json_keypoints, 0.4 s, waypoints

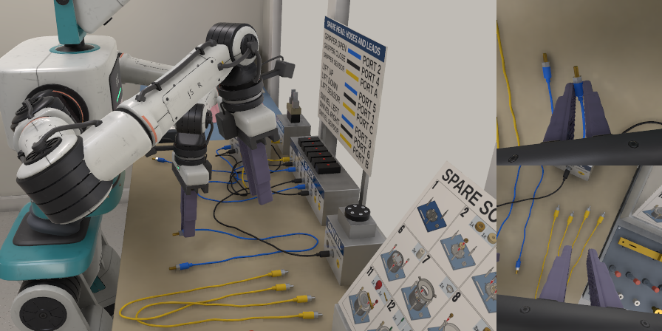R 406 -351 1099, 19 5 -98, 25 -97 0, 23. L 282 -148 904, -7 -3 -100, -21 98 -1, 12. Base. Camera 270 -1067 1497, 14 89 -43, 99 -15 1
{"right": {"points": [383.8, -357.4, 1216.5, 401.1, -330.3, 1099.0, 411.8, -372.0, 1098.8]}, "left": {"points": [290.8, -144.2, 1023.4, 278.9, -131.9, 903.6, 285.8, -163.2, 904.0]}, "base": [0.0, 0.0, 0.000]}

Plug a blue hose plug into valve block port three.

{"right": {"points": [383.9, -357.3, 1216.7, 401.1, -330.1, 1099.1, 411.9, -371.8, 1098.9]}, "left": {"points": [331.6, -100.3, 1032.4, 318.3, -98.8, 912.7, 330.6, -114.7, 912.8]}}
